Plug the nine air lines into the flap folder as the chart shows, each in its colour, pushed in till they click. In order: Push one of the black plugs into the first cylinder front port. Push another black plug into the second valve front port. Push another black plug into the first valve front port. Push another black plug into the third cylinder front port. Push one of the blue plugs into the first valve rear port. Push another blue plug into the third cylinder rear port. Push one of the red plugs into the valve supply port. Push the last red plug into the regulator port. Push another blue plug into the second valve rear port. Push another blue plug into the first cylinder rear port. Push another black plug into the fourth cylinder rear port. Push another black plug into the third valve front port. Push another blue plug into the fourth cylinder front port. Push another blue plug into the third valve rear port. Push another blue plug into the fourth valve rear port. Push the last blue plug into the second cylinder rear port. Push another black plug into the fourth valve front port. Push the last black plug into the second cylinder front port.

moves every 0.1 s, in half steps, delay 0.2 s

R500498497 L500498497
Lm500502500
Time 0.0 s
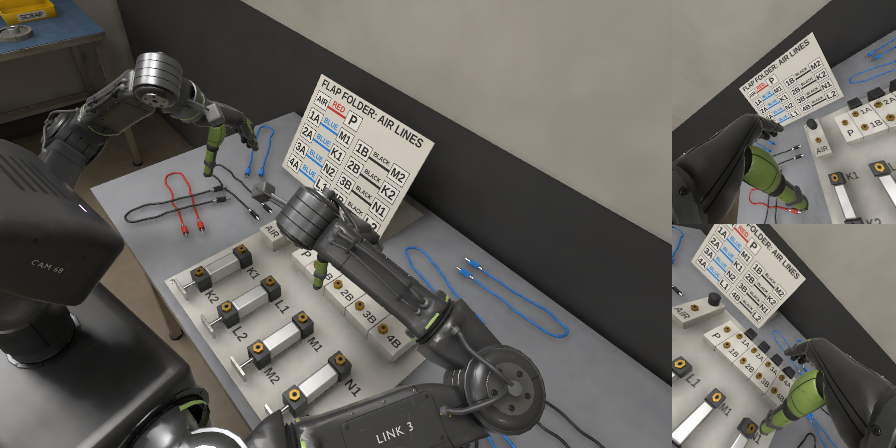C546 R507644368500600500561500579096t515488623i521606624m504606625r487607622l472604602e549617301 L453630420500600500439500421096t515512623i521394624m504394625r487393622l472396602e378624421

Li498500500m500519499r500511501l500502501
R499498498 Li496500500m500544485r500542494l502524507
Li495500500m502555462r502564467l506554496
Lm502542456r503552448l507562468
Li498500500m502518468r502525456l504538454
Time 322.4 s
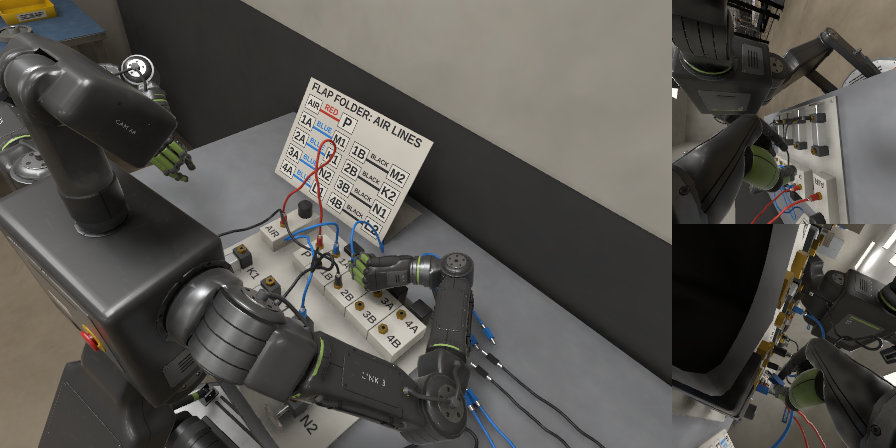C546 R519684402442531575421500439000t516536624i516556625m507545563r490543556l478542551e542661313 L422653437561579492513500599013t515473624i515433625m506456574r490459566l479461560e331620440

hold
hold
hold
hold
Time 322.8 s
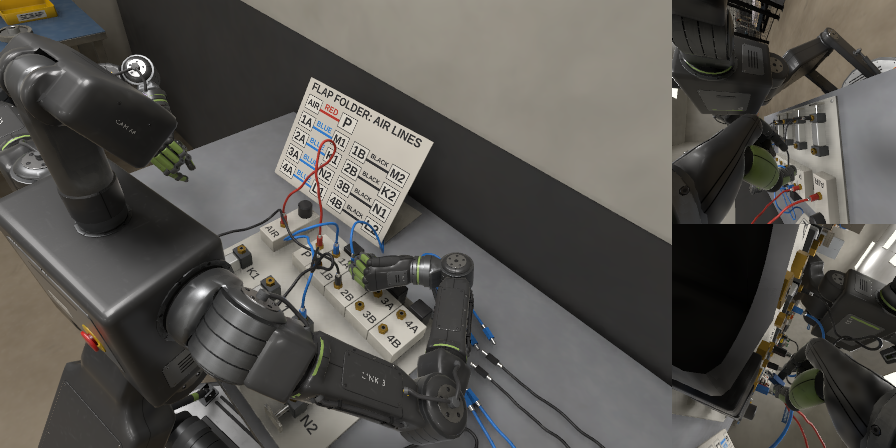C546 R519684402442531575421500439000t516536624i516557625m507545563r490543556l478542551e542661313 L422653437561579492513500599013t515473624i515433625m506456574r490459566l479461560e331620440

hold
hold
hold
hold
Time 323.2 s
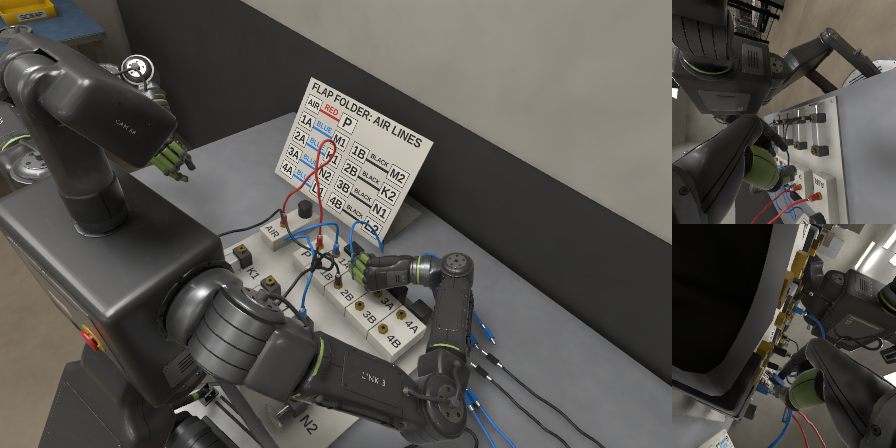C546 R519684402442531575421500439000t516536624i516557625m507545563r490543556l478542551e542661313 L422653437561579492513500599013t515473624i515433625m506456574r490459566l479461560e331620440

hold
Rt502513496
R497498500500502500500
R497498505496508495500
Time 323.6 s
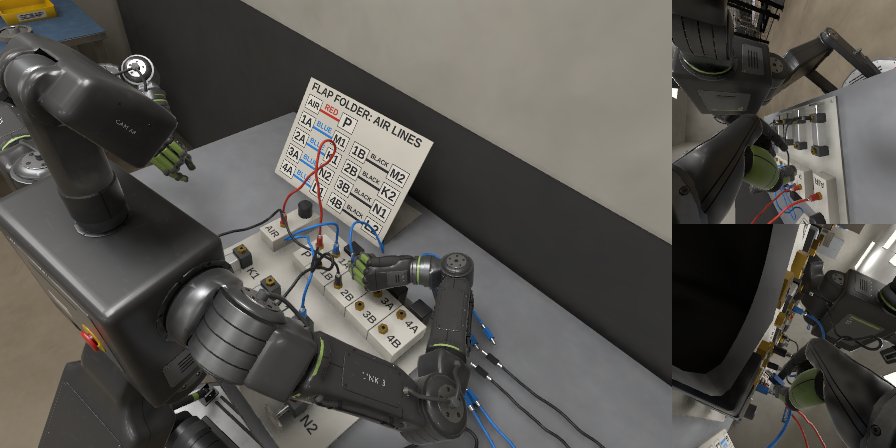C546 R519684402442531575421500439000t516536624i516557625m507545563r490543556l478542551e542661313 L422653437561579492513500599013t515473624i515433625m506456574r490459566l479461560e331620440

R497498508492514494500
R496498511489518493500
R499498511489518493500
R500498506
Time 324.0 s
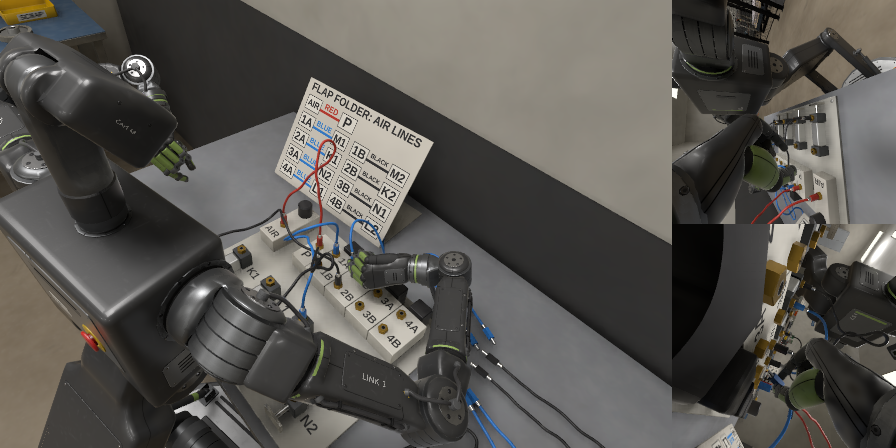C546 R519684403449536578416500445000t516536624i516557625m507545563r490543556l478542551e543661310 L422653437561579492513500599013t515473624i515433625m506456574r490459566l479461560e331620440

hold
hold
hold
R498500501
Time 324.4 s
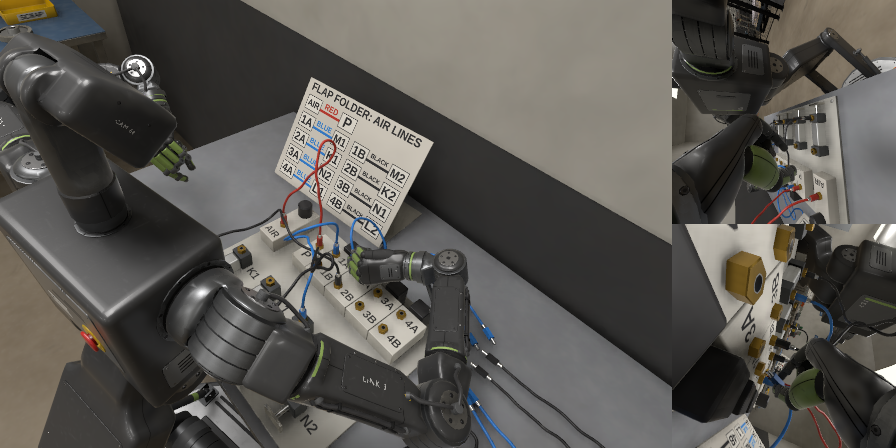C546 R519685405455540579413500451000t516536624i516557625m507545563r490543556l478542551e543660310 L422653437561579492513500599013t515473624i515433625m506456574r490459566l479461560e331620440

R497504505
R498504504
R500504500
R500504497
R500504494
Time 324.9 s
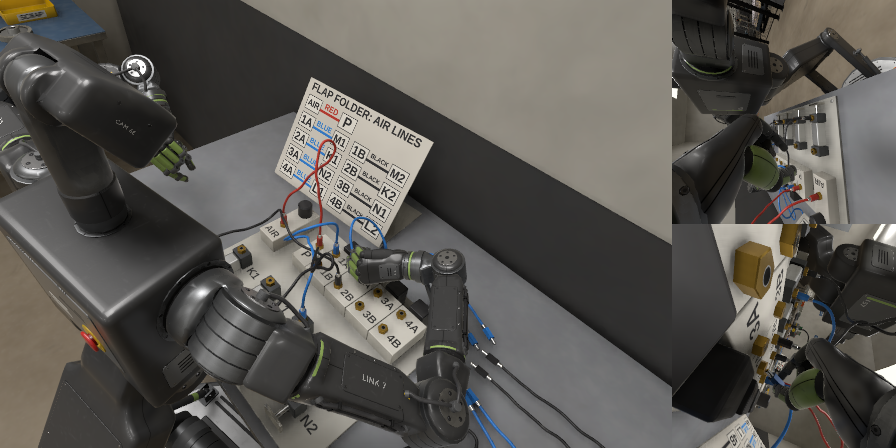C546 R518685406454540579413499450000t516536624i516557625m507545563r490543556l478542551e542661311 L422653437561579492513500599013t515473624i515433625m506456574r490459566l479461560e331620440

R500504494499502498500t501515495i502487495
Rt503518493i503484493
Rt504521492i504480492
Rt504523490i504477490
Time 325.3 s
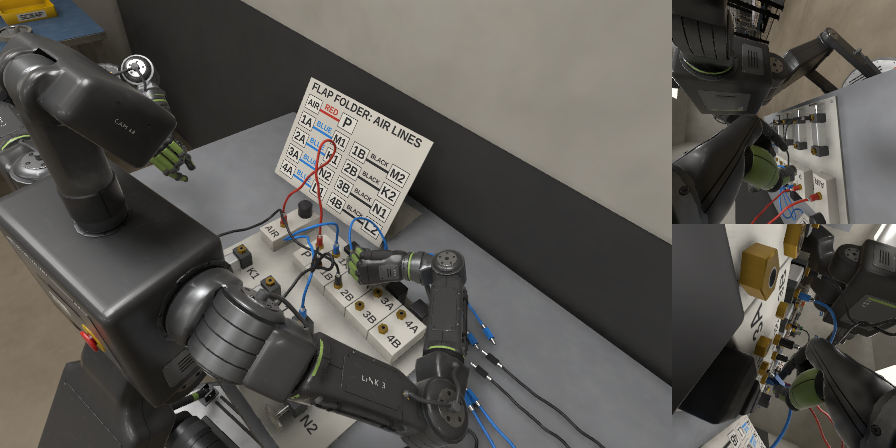C546 R518686406455540580413500451000t515536624i516557625m507545563r490543556l478542551e542661311 L422653437561579492513500599013t515473624i515433625m506456574r490459566l479461560e331620440

Rt504527487i505473486
R503500492500498500500t505529486i506472485
R504496489502498499500t503525489i504474487
R504494489500498497500t503517494i503482492m500500499
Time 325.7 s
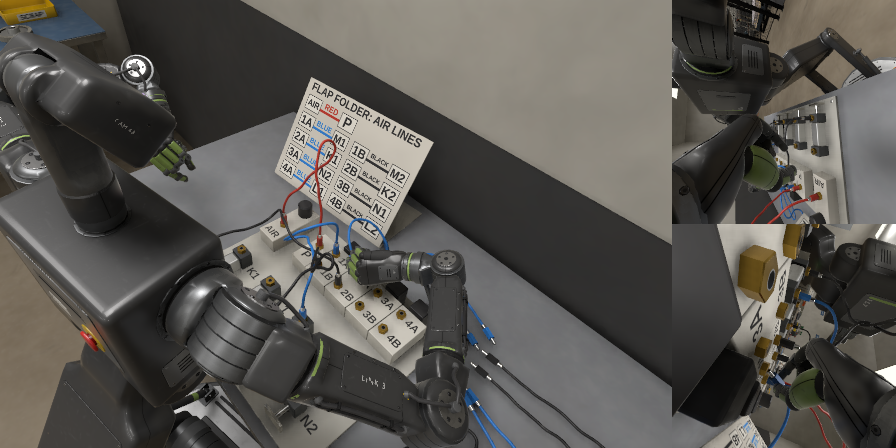C546 R519687406455541580413500451000t516537623i517557625m507545563r490543556l478542551e542661310 L422653437561579492513500599013t515473624i515433625m506456574r490459566l479461560e331620440

R502496490500498497500t502511496i502488495
R503496492500498497500t503514495i502484494
R505496490500498497500t503518493i502481492
R505496488t504521491i504478490m500500501
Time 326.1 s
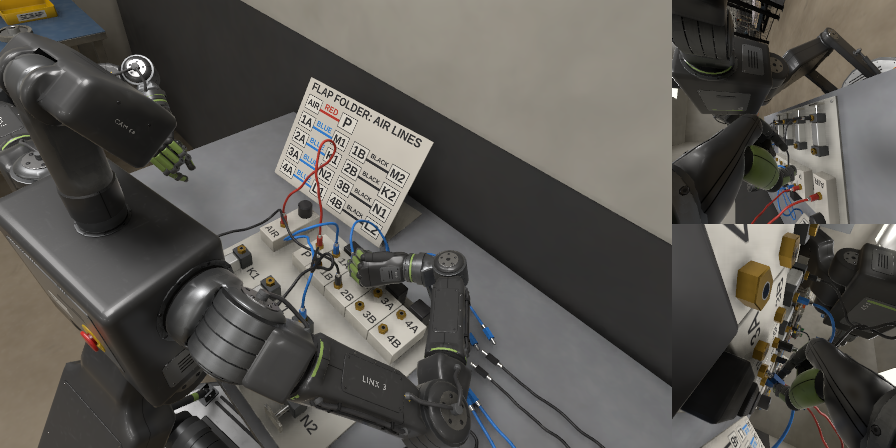C546 R519686404455541579414501450000t516537624i518557625m507545562r490543556l478542551e543660309 L422653437561579492513500599013t515473624i515433625m506456574r490459566l479461560e331620440

R504496489502498499500t504524490i504475488
Rt504526488i504472485
R502498496t502524489i505475487
Rt500516494i503483493m500500499
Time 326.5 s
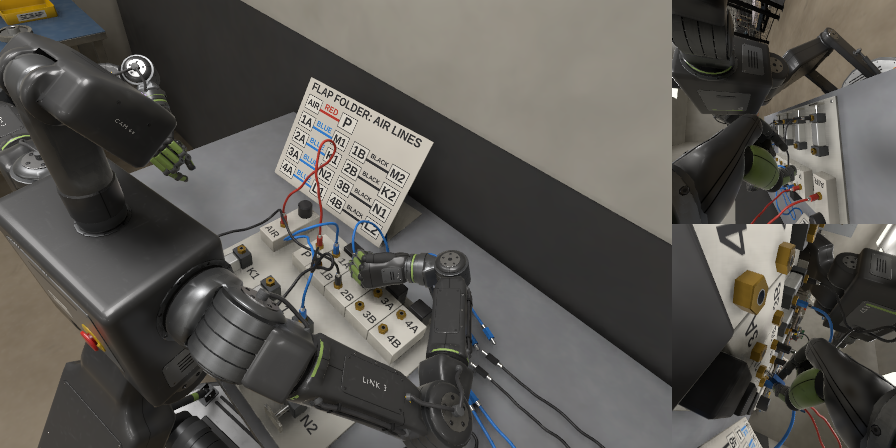C546 R520685403454541579414503448000t518537623i516556625m507545562r490543556l478542551e543660308 L422653437561579492513500599013t515473624i515433625m506456574r490459566l479461560e331620440

Rt498510497i502488496
hold
Ri502488495
Rt499511496m500500501
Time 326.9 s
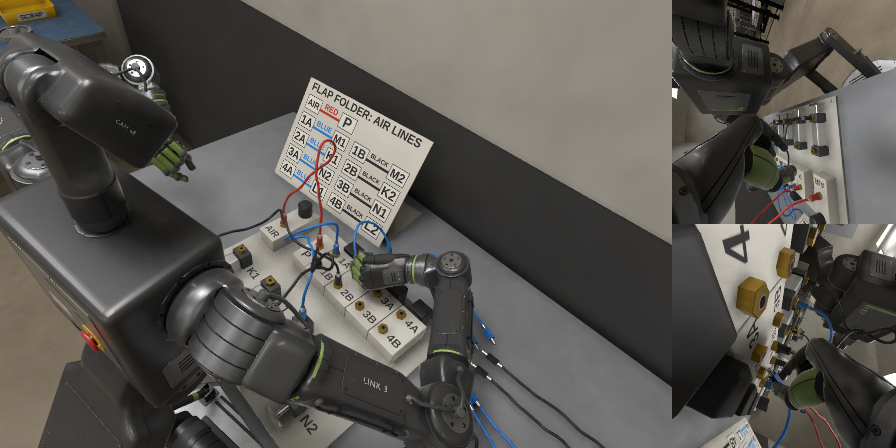C546 R520685402454541579414503448000t519537624i516557625m507545562r490543556l478542551e543659308 L422653437561579492513500599013t515473624i515433625m506456574r490459566l479461560e331620440

hold
hold
hold
hold
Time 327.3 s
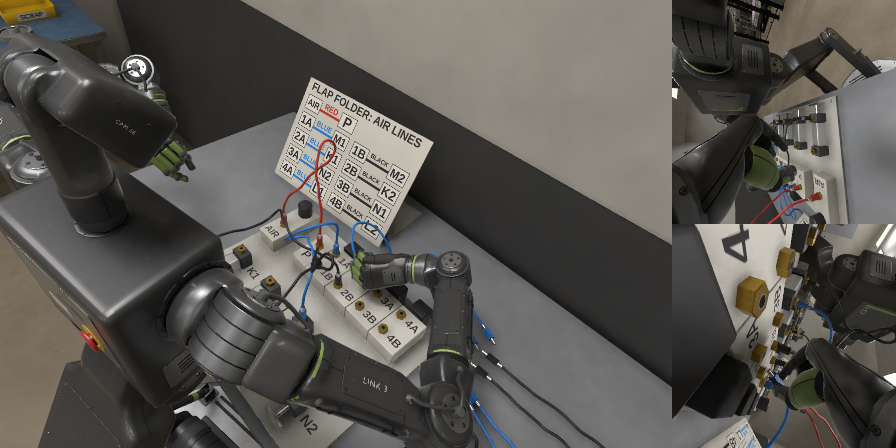C546 R520685402454541579414503448000t518536624i516556625m507545562r490543556l478542551e543659308 L422653437561579492513500599013t515473624i515433625m506456574r490459566l479461560e331620440

hold
hold
hold
hold
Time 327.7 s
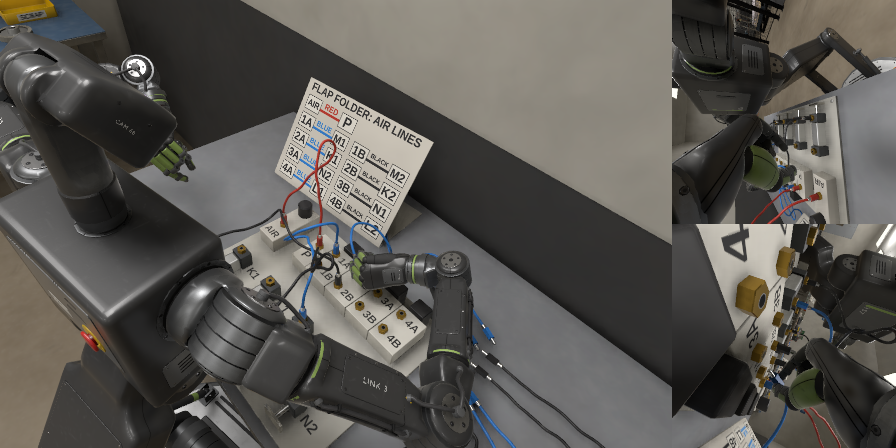C546 R520685402454541579414503448000t517536624i516556625m507545563r490543556l478542551e543659308 L422653437561579492513500599013t515473624i515433625m506456574r490459566l479461560e331620440

hold
hold
hold
hold
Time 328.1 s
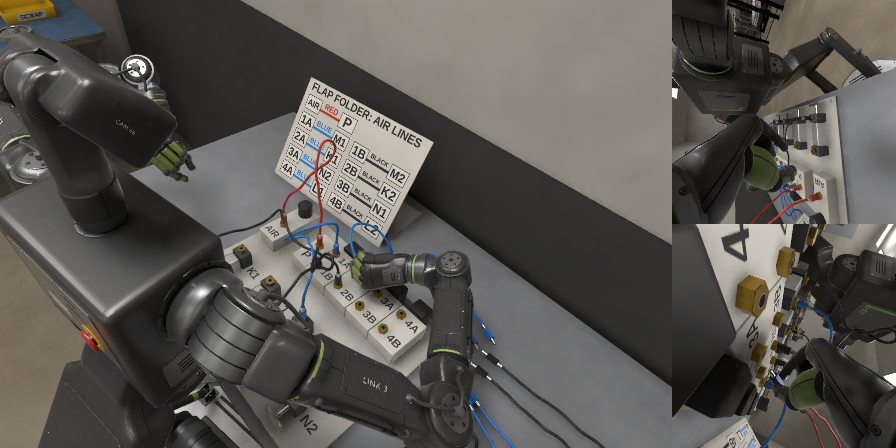C546 R520685402454541579414503448000t517536624i516556625m507545563r490543556l478542551e543659308 L422653437561579492513500599013t515473624i515433625m506456574r490459566l479461560e331620440

hold
hold
hold
hold
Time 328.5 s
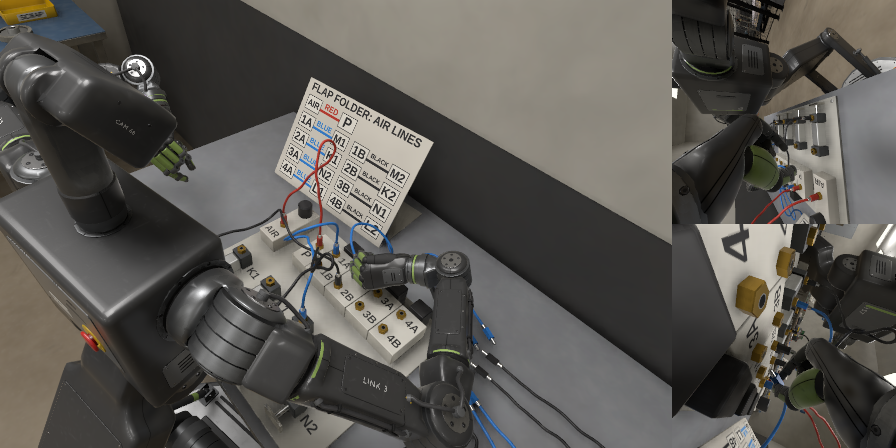C546 R520685402454541579414503448000t517536624i516556624m507545563r490543556l478542551e543659308 L422653437561579492513500599013t515473624i515433625m506456574r490459566l479461560e331620440

hold
hold
hold
hold
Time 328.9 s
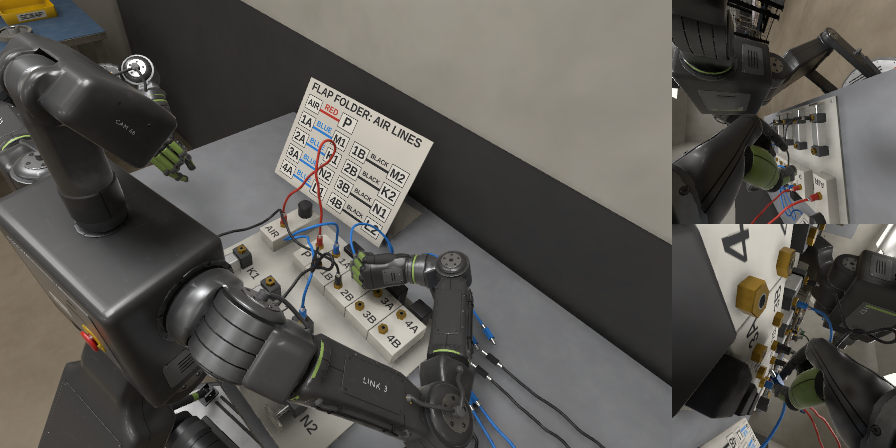C546 R520685402454541579414503448000t517536624i516556624m507545563r490543556l478542551e543659308 L422653437561579492513500599013t515473624i515433625m506456574r490459566l479461560e331620440

hold
hold
hold
hold
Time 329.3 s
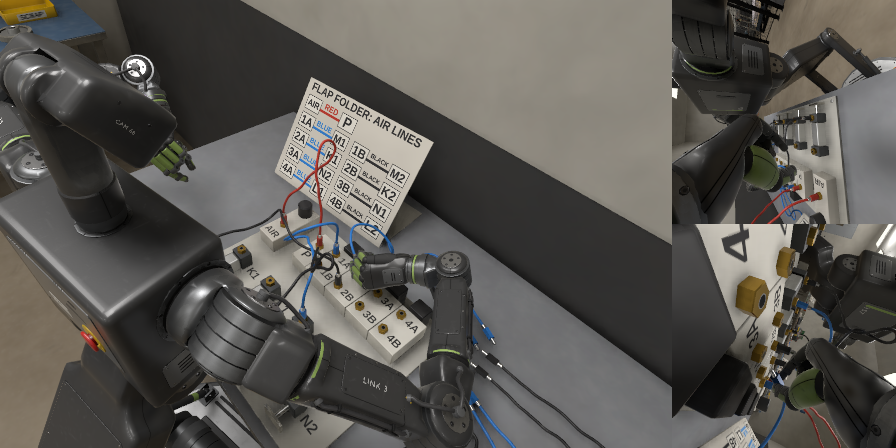C546 R520685402454541579414503448000t517536624i516556624m507545563r490543556l478542551e543659308 L422653437561579492513500599013t515473624i515433625m506456574r490459566l479461560e331620440

hold
hold
hold
hold
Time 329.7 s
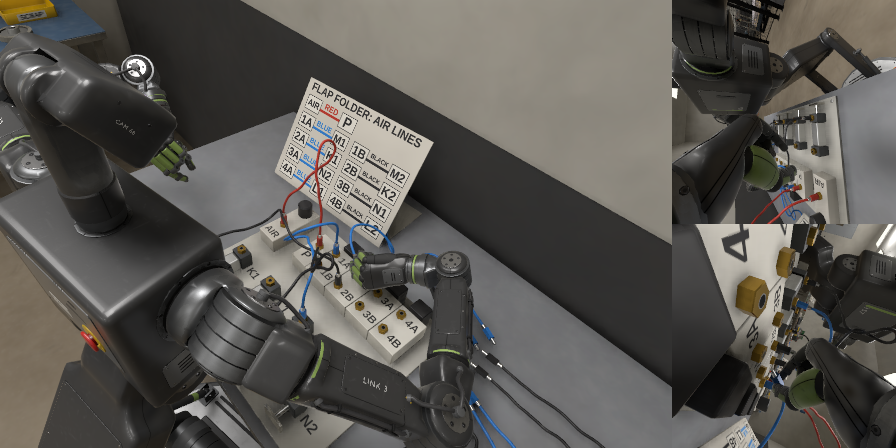C546 R520685402454541579414503448000t517536624i516556624m507545563r490543556l478542551e543659308 L422653437561579492513500599013t515473624i515433625m506456574r490459566l479461560e331620440

hold
Rt499512496
hold
hold
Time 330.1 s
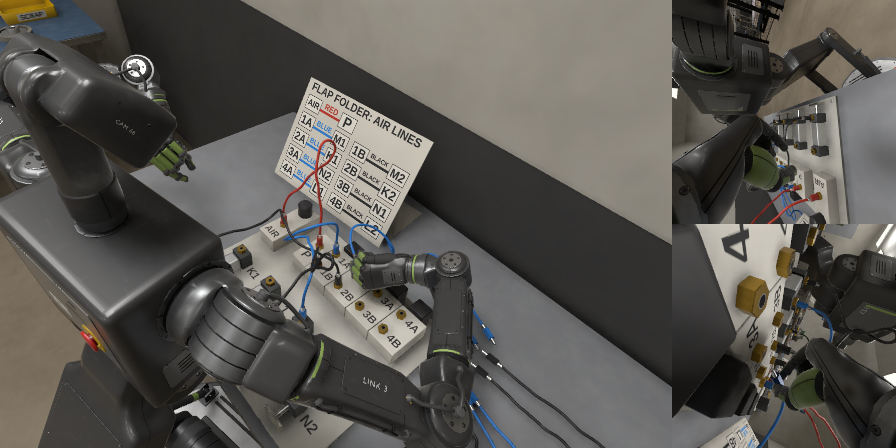C546 R520685402454541579414503448000t517536624i516556624m507545563r490543556l478542551e543659308 L422653437561579492513500599013t515473624i515433625m506456574r490459566l479461560e331620440

hold
hold
hold
hold
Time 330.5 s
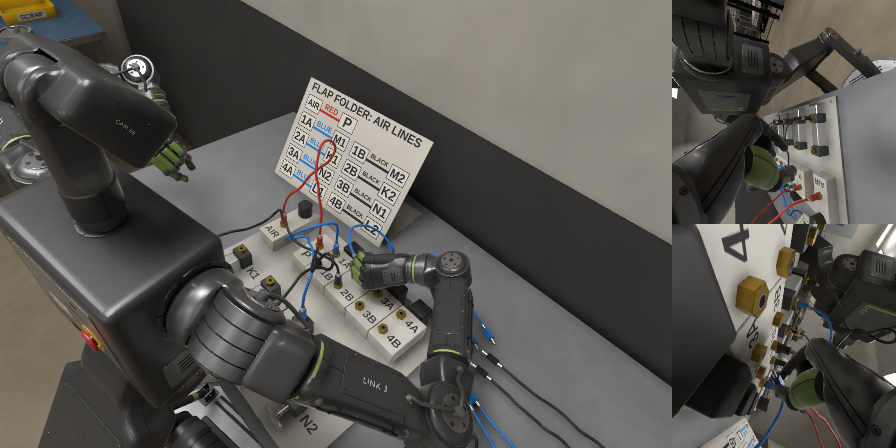C546 R520685402454541579414503448000t516536624i516556625m507545563r490543556l478542551e543659308 L422653437561579492513500599013t515473624i515433625m506456574r490459566l479461560e331620440

hold
hold
hold
hold
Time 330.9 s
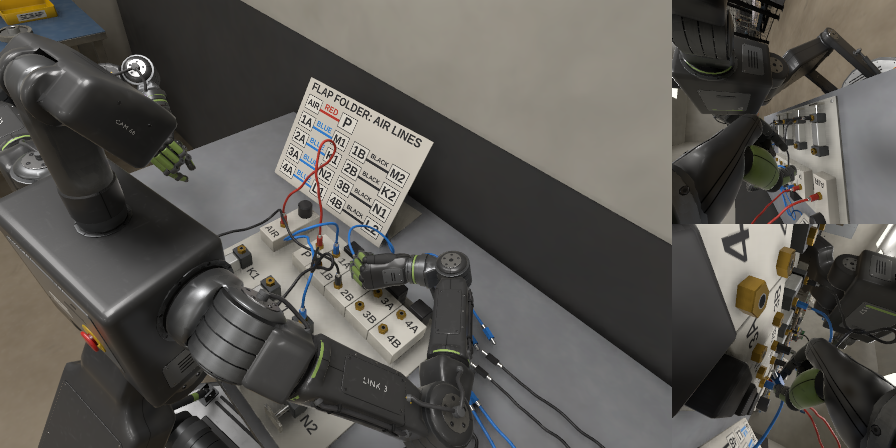C546 R520685402454541579414503448000t515536624i516556625m507545563r490543556l478542551e543659308 L422653437561579492513500599013t515473624i515433625m506456574r490459566l479461560e331620440

hold
hold
hold
Rt502512496
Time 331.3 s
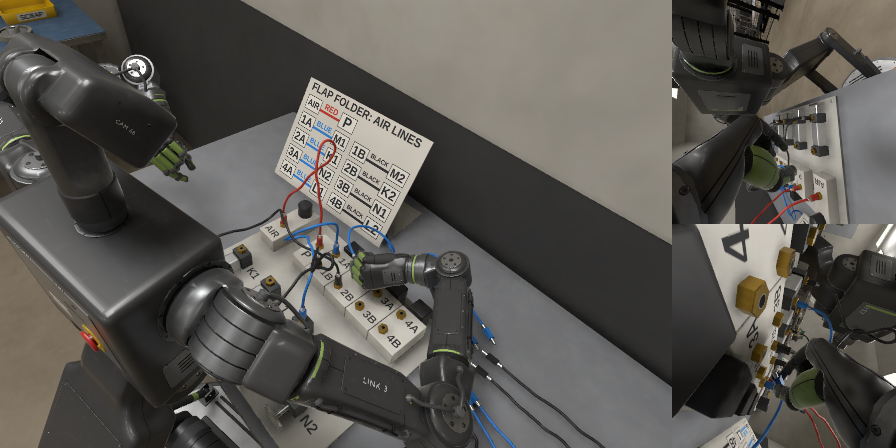C546 R520685402454541579414503448000t515536624i516556625m507545563r490543556l478542551e543659308 L422653437561579492513500599013t515473624i515433625m506456574r490459566l479461560e331620440

hold
hold
hold
hold
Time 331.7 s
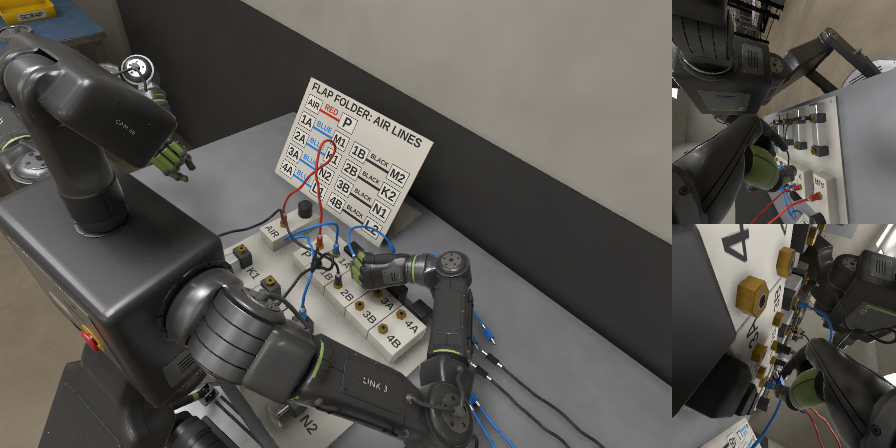C546 R520685402454541579414503448000t516536624i516556625m507545563r490543556l478542551e543659308 L422653437561579492513500599013t515473624i515433625m506456574r490459566l479461560e331620440

hold
hold
hold
hold
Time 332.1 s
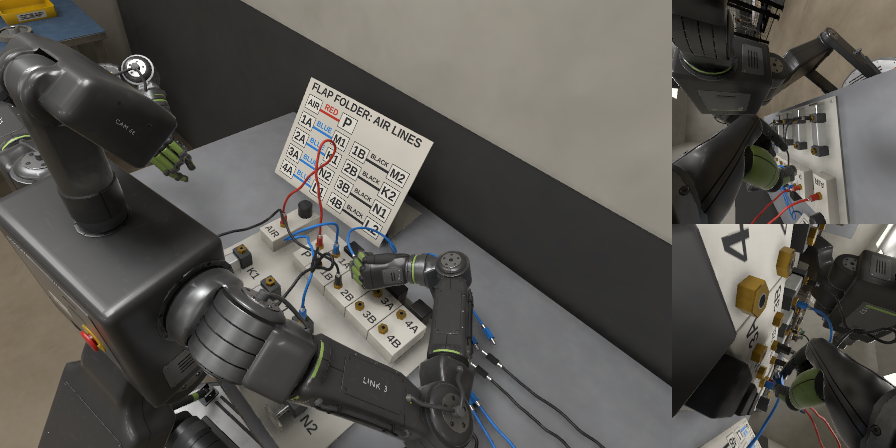C546 R520685402454541579414503448000t516536624i516556625m507545563r490543556l478542551e543659308 L422653437561579492513500599013t515473624i515433625m506456574r490459566l479461560e331620440

hold
hold
hold
hold
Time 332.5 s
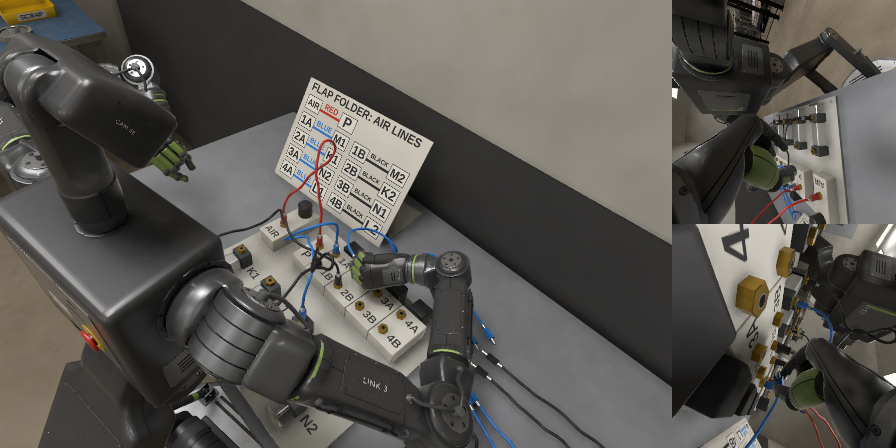C546 R520685402454541579414503448000t516536624i516556625m507545563r490543556l478542551e543659308 L422653437561579492513500599013t515473624i515433625m506456574r490459566l479461560e331620440

hold
hold
hold
hold
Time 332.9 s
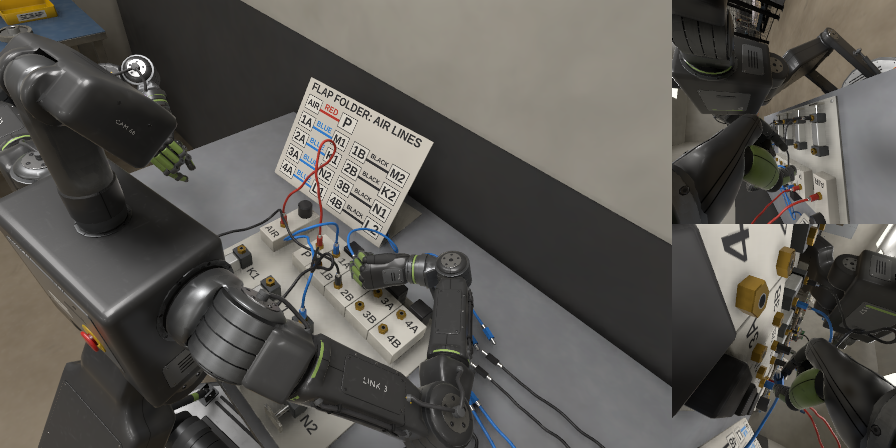C546 R520685402454541579414503448000t516536624i516556625m507545563r490543556l478542551e543659308 L422653437561579492513500599013t515473624i515433625m506456574r490459566l479461560e331620440

hold
hold
hold
hold
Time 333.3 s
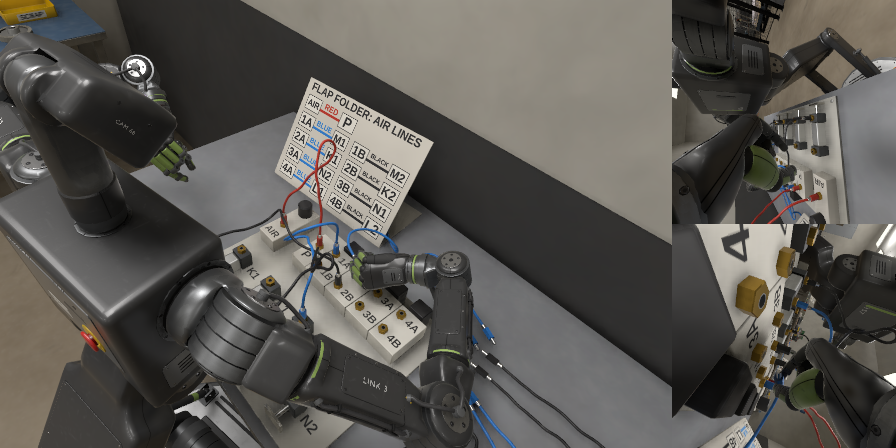C546 R520685402454541579414503448000t516536624i516556625m507545563r490543556l478542551e543659308 L422653437561579492513500599013t515473624i515433625m506456574r490459566l479461560e331620440

Rt503512496i502489496
hold
hold
hold
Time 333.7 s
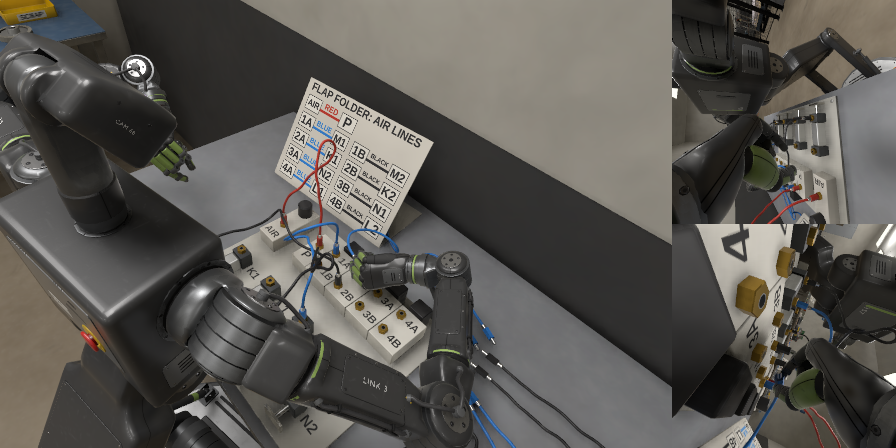C546 R520685402454541579414503448000t516536624i516556625m507545563r490543556l478542551e543659308 L422653437561579492513500599013t515473624i515433625m506456574r490459566l479461560e331620440

hold
Rt500512496
hold
hold
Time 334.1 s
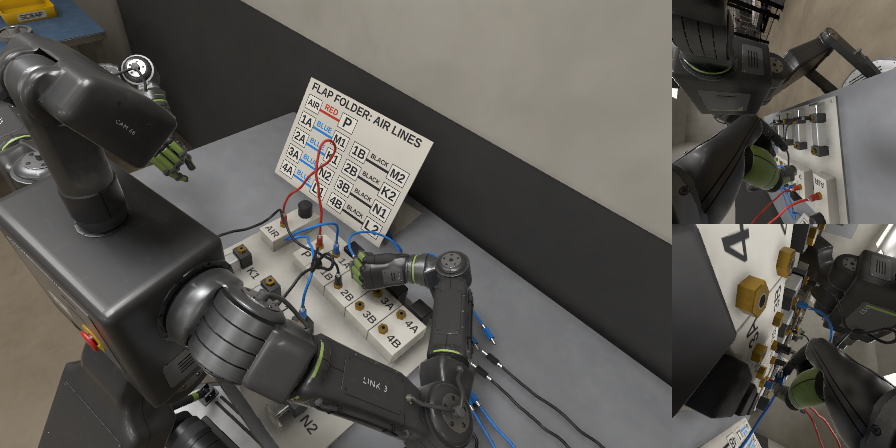C546 R520685402454541579414503448000t518536624i516556625m507545563r490543556l478542551e543659308 L422653437561579492513500599013t515473624i515433625m506456574r490459566l479461560e331620440

hold
hold
hold
hold
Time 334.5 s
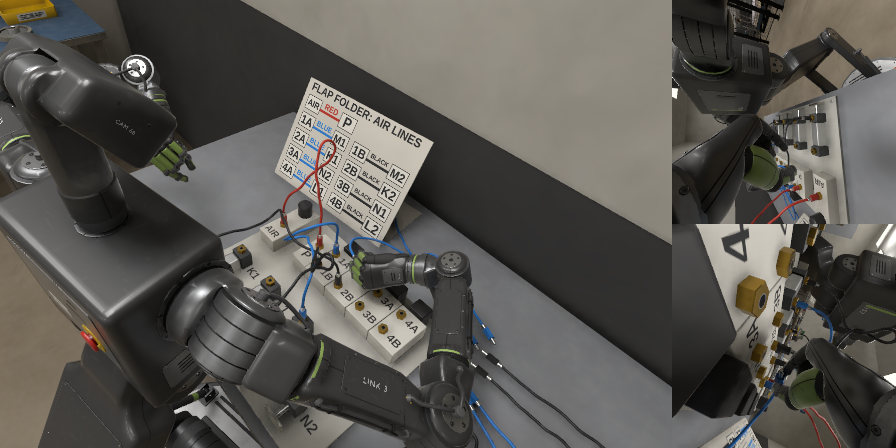C546 R520685402454541579414503448000t518537624i516557625m507545563r490543556l478542551e543659308 L422653437561579492513500599013t515473624i515433625m506456574r490459566l479461560e331620440

hold
Rt499511496i502488496
hold
hold
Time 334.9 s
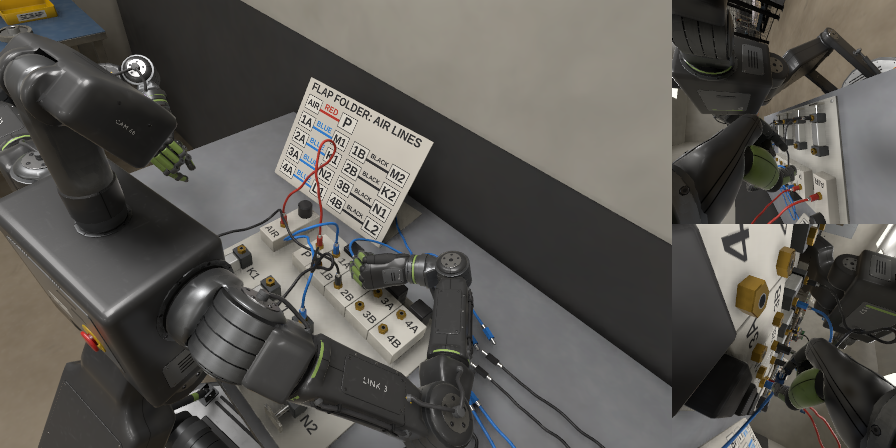C546 R520685402454541579414503448000t518537624i516557625m507545563r490543556l478542551e543659308 L422653437561579492513500599013t515473624i515433625m506456574r490459566l479461560e331620440

hold
hold
hold
hold
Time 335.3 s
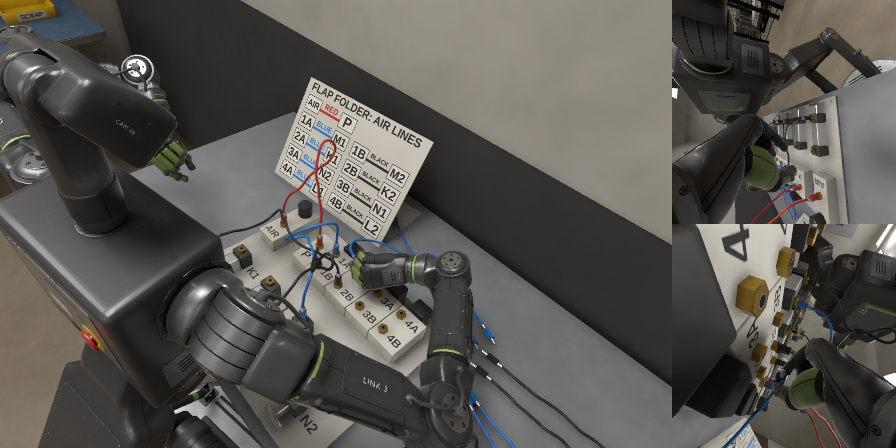C546 R520685402454541579414503448000t517537624i516557625m507545563r490543556l478542551e543659308 L422653437561579492513500599013t515473624i515433625m506456574r490459566l479461560e331620440

R503486497
R510474497
R528470492497506497500
R545474488495510497500
R554476483495512497500
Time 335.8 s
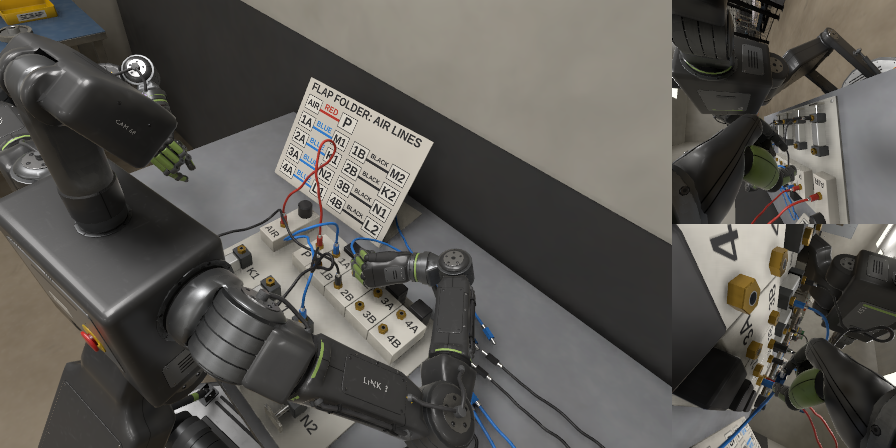C546 R521683402454541579414503448000t517537624i516557625m507545563r490543556l478542551e543659308 L422653437561579492513500599013t515473624i515433625m506456574r490459566l479461560e331620440

R557478483495514497500
R557480483495516497500
R558480485495516497500
R558482485495514497500
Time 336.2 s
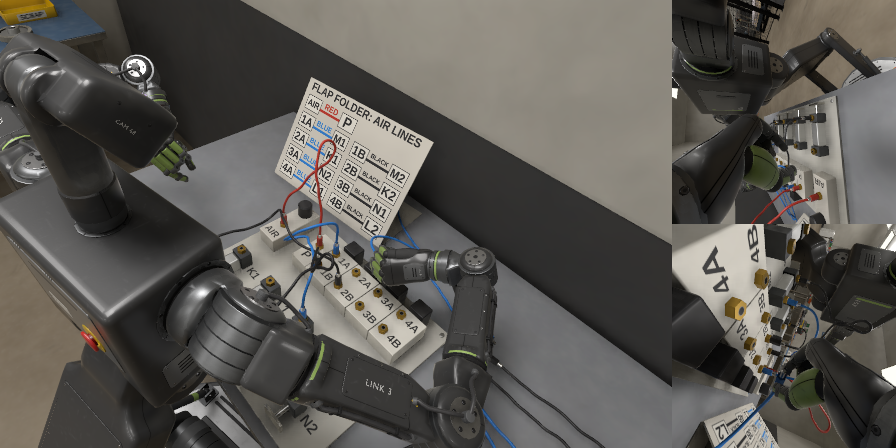C546 R533678399462546581410503456000t517537624i516557625m507545563r490543556l478542551e545654305 L422653437561579492513500599013t515473624i515433625m506456574r490459566l479461560e331620440

R558486485495514497500i502487495
R559490483495516497500e506480492
R561492482495516497500
R560494480496516498500
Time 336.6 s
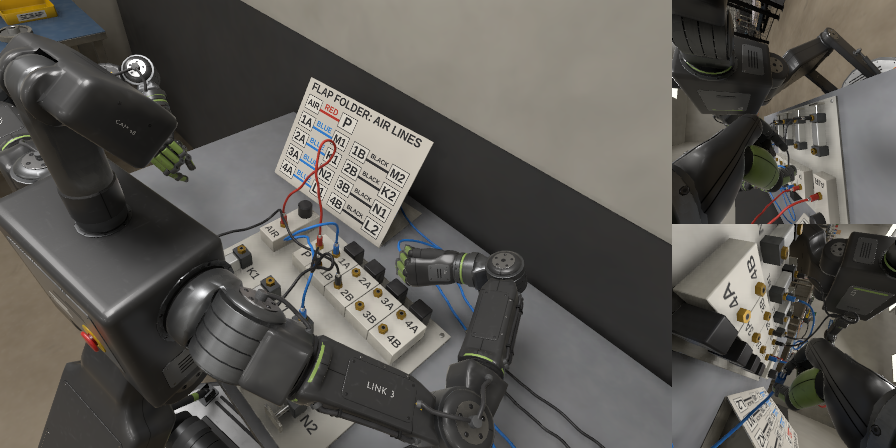C546 R546675396472550582406503466000t517537624i516557625m507545563r490543556l478542551e547650303 L422653437561579492513500599013t515473624i515433625m506456574r490459566l479461560e331620440

R558496479496514498500
R559496476496514498500
R557498475496516498500
R556500473497516500500
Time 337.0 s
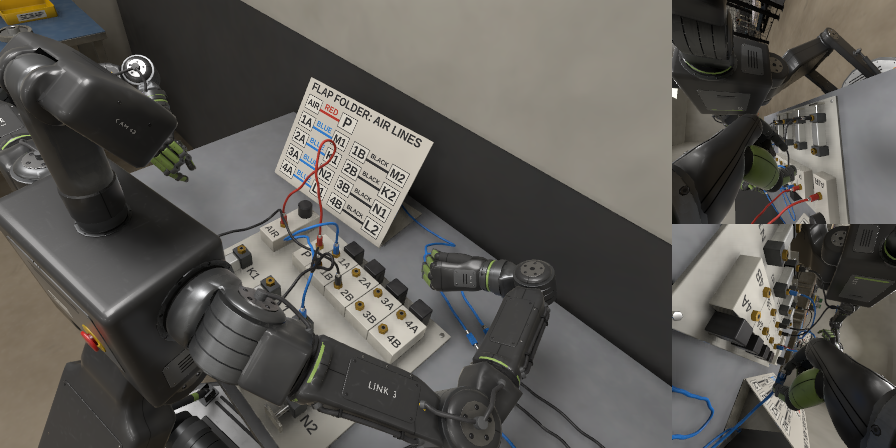C546 R560674392483553583403504477000t517537624i516557625m507545563r490543556l478542551e548647302 L422653437561579492513500599013t515473624i515433625m506456574r490459566l479461560e331619440

R555500472497516500500e503486497
R553500470497516500500
R552502469496516501500
R549504465496516501500
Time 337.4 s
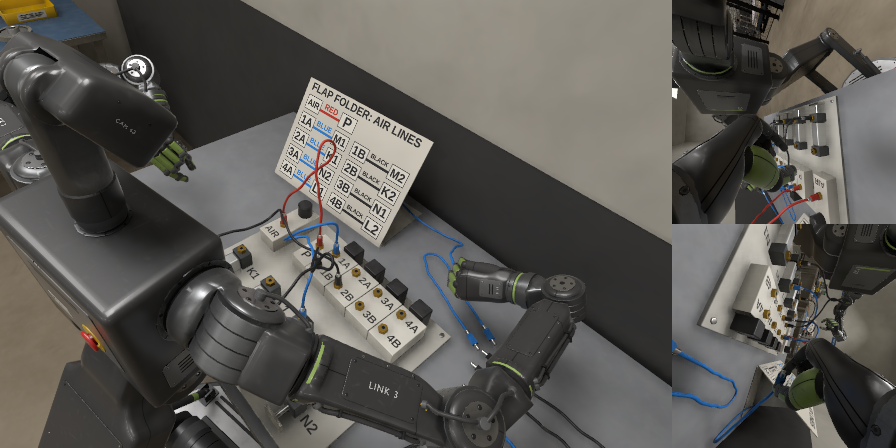C546 R573674387492555583401503489000t517537624i516557625m507545563r490543556l478542551e548645302 L422653437561579492513500599013t515473624i515433625m506456574r490459566l479461560e331619440

R549502465497516500500t499512496i502485494
R548502461498514501500t499511496i502487495
R547504460498514501500
R546504461498516501500t500512495i502486494
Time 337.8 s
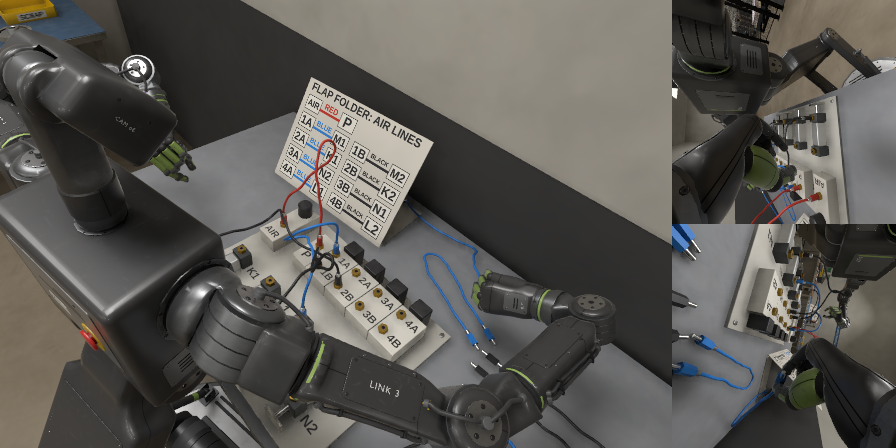C546 R585675380502557582400502501000t517537624i516557625m507545563r490543556l478542551e548644302 L422653437561579492513500599013t515473624i515433625m506456574r490459566l479461560e331619440

R543504464497516503500t501516494i503483492
R526502478t501511496i502488495
R506498492500502500500t501513496i502487495
Rt501512496i502489496
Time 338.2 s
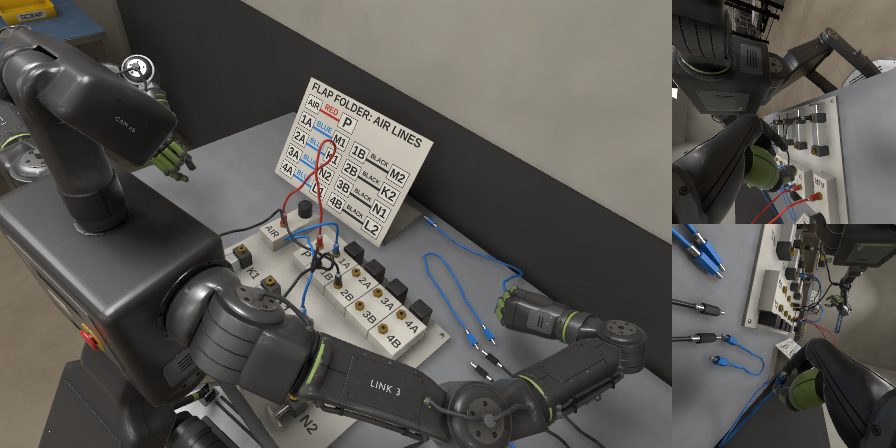C546 R596677371510559580401500512000t516536623i516556624m507545563r490543556l478542551e549642303 L422653437561579493513500599013t515473624i515433625m506456574r490459566l479461560e331619440

hold
hold
hold
hold
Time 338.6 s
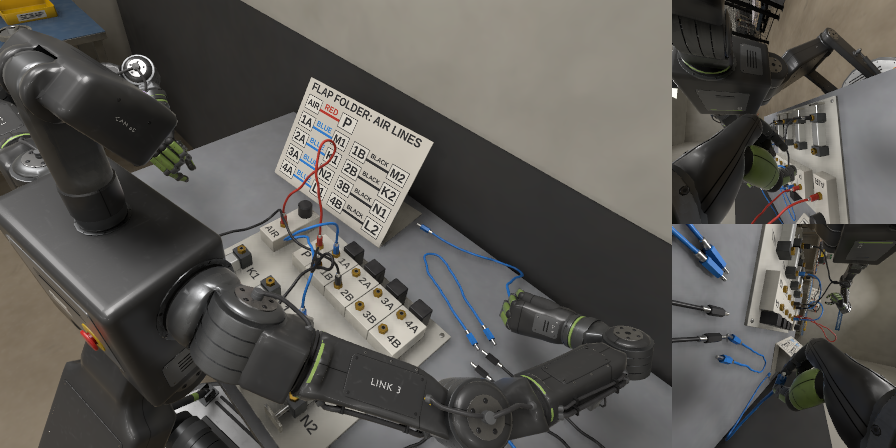C546 R597677370510559580401500513000t516536624i516556624m507545563r490543556l478542551e549642304 L422653437561579492513500599013t515473624i515433625m506456574r490459566l479461560e331619440

R498498501
hold
hold
hold
hold
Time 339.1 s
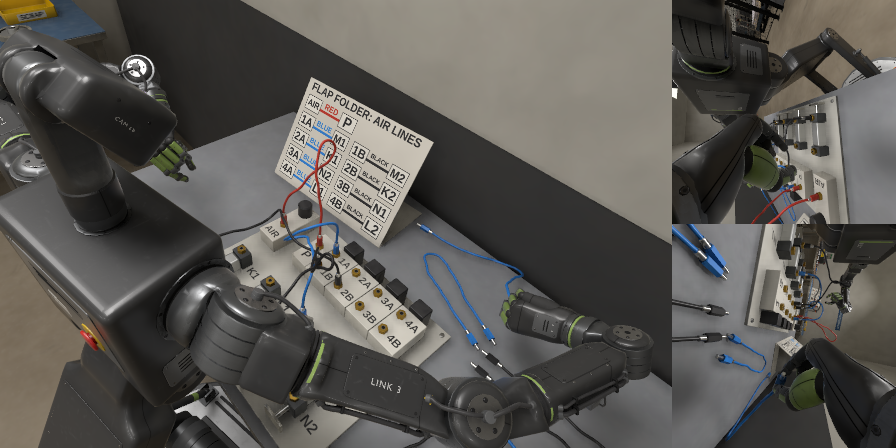C546 R597677371510559580401500513000t516536624i516556625m507545563r490543556l478542551e549642304 L422653437561579492513500599013t515473624i515433625m506456574r490459566l479461560e331619440

hold
R509496479494514502500
R519494460489528502500e493486443
R524494451487532503500t502513496i502487495
R521496451487532503500t502512496i502488496
R518500447490530503500
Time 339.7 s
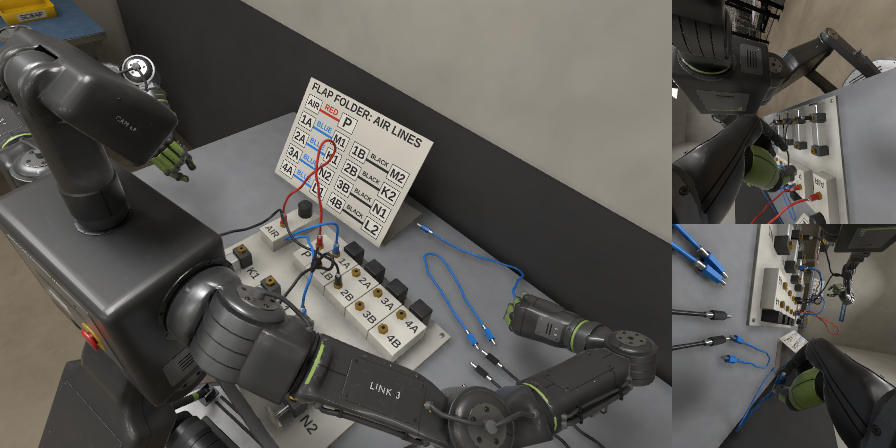C546 R600677367518562576403500523000t516536624i516556625m507545563r490543556l478542551e549641298 L423653437561579492513500599013t515473624i515433625m506456574r490459566l479461560e331619440

R511508443490528503500
R502512441493524504500
R492514441494520502500
R473518444497512503500
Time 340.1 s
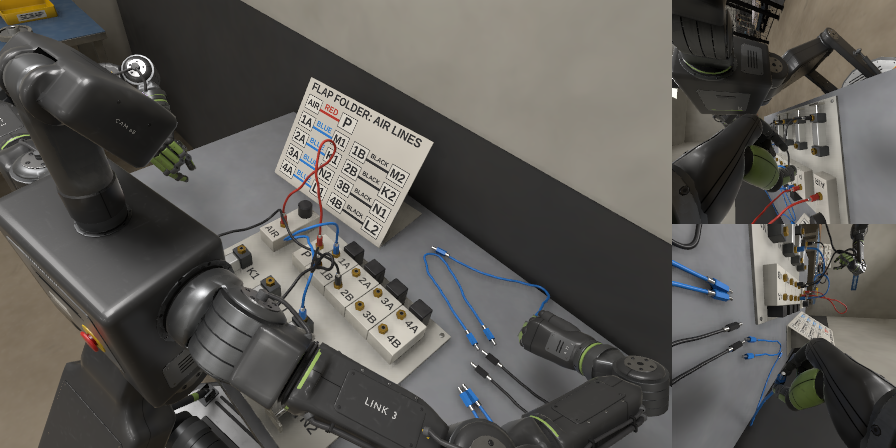C546 R604678355532570564410500545000t516536624i516556625m507545563r490543556l478542551e545636286 L422653437561579493513500599013t515473624i515433625m506456574r490459566l479461560e331619440

R457520453
R457516471
R467510489
R472508498500498500500e492478488
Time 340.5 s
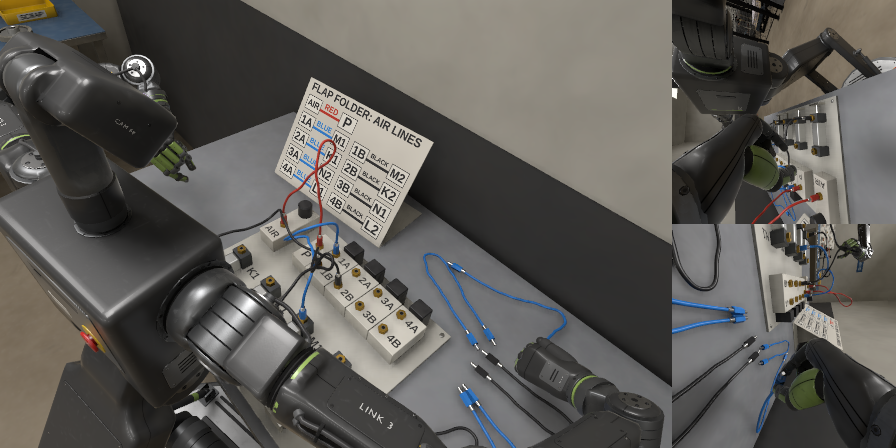C546 R600683342537572559415500553000t516536624i516556625m507545563r490543556l478542551e541624274 L422653436561579493513500599013t515473624i515433625m506456574r490459566l479461560e331619440

R472508498
R472506498500498500500
R461512494500496500500
R442518494500494500500
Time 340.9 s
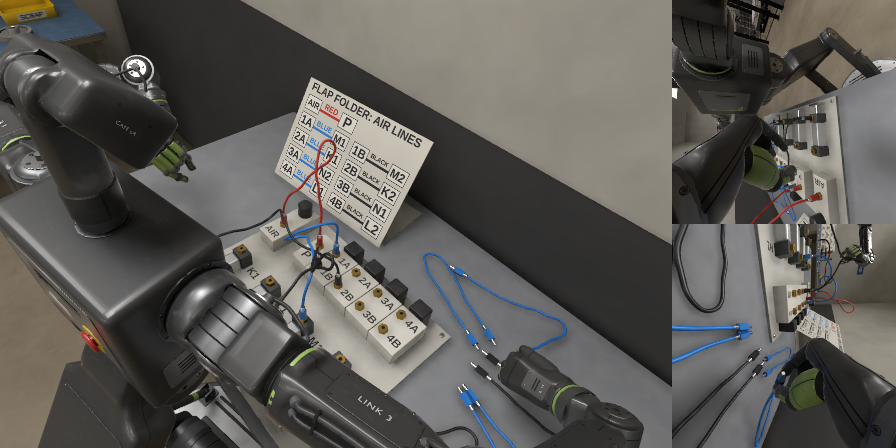C546 R593685341537572559415500553000t516536624i516556625m507545563r490543556l478542551e539617271 L422653437561579493513500599013t515473624i515433625m506456574r490459566l479461560e331620440

R428524496500492500500
R425526498498492501500
R428524502498492501500e479498476
R427524504500492500500t503512496
